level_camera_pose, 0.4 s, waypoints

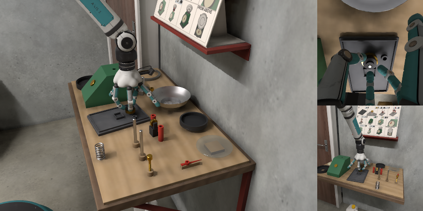R -119 542 951, 0 100 -4, -43 -4 -90, 35, tips 0 -26 146, 105 -34 136, 15 21 146, -15 20 146, -106 -35 135. Base. Camera 604, -1 50 87, 100 1 0
R470635488500600496457496410035t500500500i500500500m500500500r500500500l500500500 B500500500

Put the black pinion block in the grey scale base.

R470635488500600497457497410045t500495501i508497493m503504501r497504501l493498493
